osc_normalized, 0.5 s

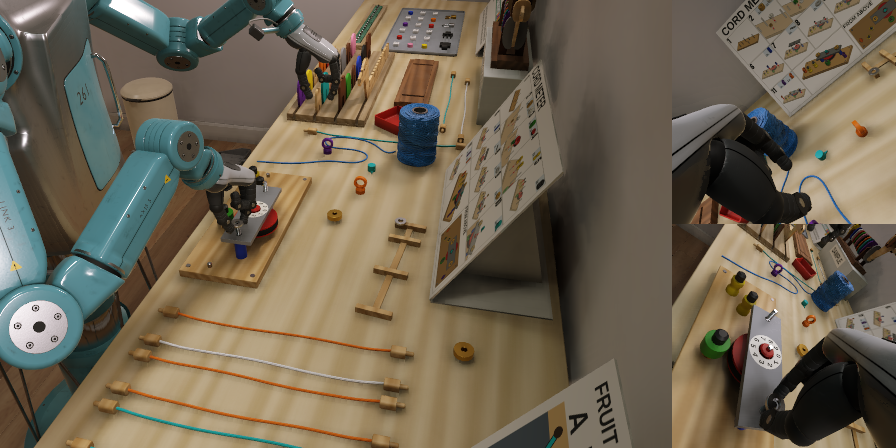R 343 -127 91, 0 0 -100, 76 65 0, 7, tips 15 31 124, 16 61 125, 7 45 62. L 536 180 175, 0 0 -100, -95 30 0, 17, tips 15 -25 124, 15 -69 126, 7 -44 74. Base. Camera 376 -909 643, 14 79 -59, 98 -18 -1

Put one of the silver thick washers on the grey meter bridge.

[0.001, 0.000, -0.030, 0.000, 0.000, 0.000, 1.00, 0.000, 0.000, 0.000, 0.000, 0.000, 0.000, 0.000, 0.000, 0.000, 0.000, 0.000, 0.000, 0.000, 0.000, 0.000, 0.66, 0.000, 0.000, 0.000, 0.000, 0.000, 0.000, 0.000, 0.000, 0.000, 0.000, 0.000, 0.000]
